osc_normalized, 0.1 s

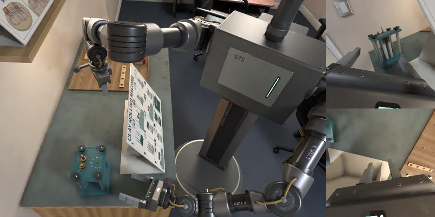R 359 -522 207, 1 0 -100, -42 -91 0, 41. L 600 -182 121, 29 -96 0, -83 -25 -50, 110. Base. Camera 808 41 920, -56 -31 -77, -56 83 7

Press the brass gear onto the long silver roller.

[-0.113, -0.063, -0.020, -0.005, -0.001, 0.024, 0.25, 0.000, 0.000, 0.000, 0.000, 0.000, 0.000, -1.00, 0.000, 0.000, 0.000]
